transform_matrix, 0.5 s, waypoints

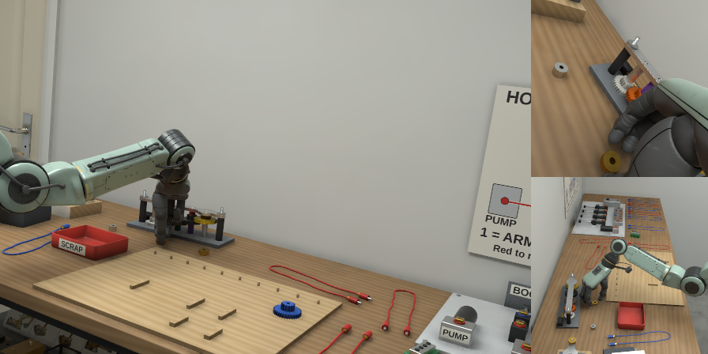R 737 -120 28, 1 0 -100, 81 58 0, 36, tips 19 29 149, 31 84 150, 8 84 150, -14 48 79. Base. Camera -389 -1023 439, 86 48 -17, 50 -86 12
matrix: -0.582 0.813 0.005 0.737 0.813 0.582 -0.002 -0.120 -0.005 0.003 -1.000 0.028; gripper: 0.036; thumb: 0.019 0.029 0.149; index: 0.031 0.084 0.150; middle: 0.008 0.084 0.150; ring: -0.014 0.048 0.079
base: 0.000 0.000 0.000

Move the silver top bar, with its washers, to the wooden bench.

matrix: -0.368 0.930 0.000 0.771 0.930 0.368 -0.002 -0.114 -0.002 -0.001 -1.000 0.109; ring: -0.014 0.048 0.080
